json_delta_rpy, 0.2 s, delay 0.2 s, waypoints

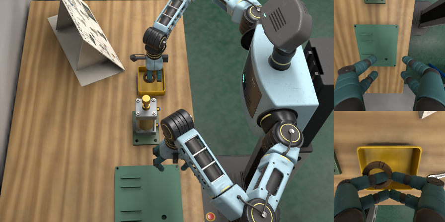R 418 -239 54, 0 0 -100, 0 -100 0, 3, tips 19 -9 108, 19 10 108, -19 6 107, -19 -6 107. L 388 244 256, 0 0 -100, -100 0 0, 49, tips 19 33 131, 19 -33 131, -19 -33 131, -19 33 131. Base. Camera 497 816 1447, -7 -54 -84, -100 6 5

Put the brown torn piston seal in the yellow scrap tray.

{"right": {"position": {"x": 0.8, "y": 0.1, "z": -45.3}, "grip": 0.00, "thumb": {"thumb_x": 0.0, "thumb_y": 4.3, "thumb_z": -2.6}, "index": {"index_x": 0.0, "index_y": -6.4, "index_z": -4.3}, "middle": {"middle_x": 0.0, "middle_y": -4.8, "middle_z": -3.5}, "ring": {"ring_x": 0.0, "ring_y": 5.2, "ring_z": -3.9}}, "left": {"position": {"x": 0.1, "y": 0.5, "z": -0.2}, "rotation": {"roll": -0.3, "pitch": 0.2, "yaw": 0.0}, "grip": 0.45, "thumb": {"thumb_x": 0.0, "thumb_y": 0.3, "thumb_z": 0.0}, "index": {"index_x": 0.0, "index_y": -0.6, "index_z": -0.2}, "middle": {"middle_x": 0.0, "middle_y": 0.5, "middle_z": -0.2}, "ring": {"ring_x": 0.0, "ring_y": -1.0, "ring_z": -0.2}}, "base": {"forward": 0.1, "left": 0.1, "turn_left": 0.0}}
